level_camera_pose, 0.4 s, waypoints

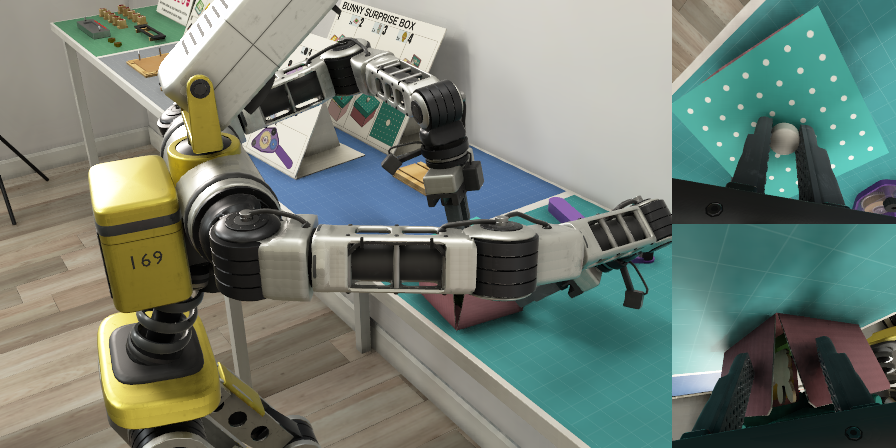R 257 671 1023, -71 64 30, -39 0 -92, 51. L 162 596 1065, 18 98 -9, 38 1 92, 20. Base. Camera 713, -3 47 88, 100 5 0
R564668506429564530461500408051 L540649516518598491538501592020 B500500500

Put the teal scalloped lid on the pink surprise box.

R564668506429564530461500408048 L542649515516598493538501593012
